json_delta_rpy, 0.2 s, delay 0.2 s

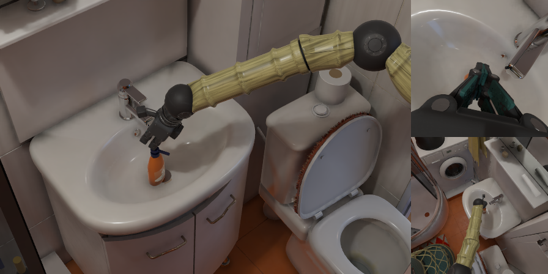R 921 248 43, 39 20 -90, 46 -89 0, 0. Camera 42 816 1317, 48 -42 -77, -64 -77 3

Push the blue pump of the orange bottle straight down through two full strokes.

{"arm": {"position": {"x": -0.1, "y": 0.1, "z": 12.9}}}
